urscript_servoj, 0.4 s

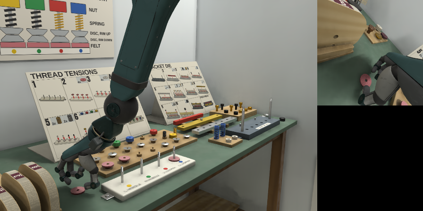R joints -27 102 57 -17 5, 581 291 7, -2 4 -100, 91 41 0, 26, tips 16 18 107, 16 75 107, 6 43 75. Torso joints 960. Camera -17 574 341, 72 -66 -20, -68 -74 0
servoj([-0.4799, 1.7887, 0.9960, -0.2892, 0.0786])
rq_move(186)
set_thumb([0.016, 0.018, 0.107])
set_index([0.016, 0.075, 0.107])
set_middle([0.006, 0.043, 0.075])
set_torso([0.960])

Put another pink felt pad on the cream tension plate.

servoj([-0.4800, 1.8049, 0.9754, -0.2864, 0.0791])
set_thumb([0.016, 0.019, 0.107])
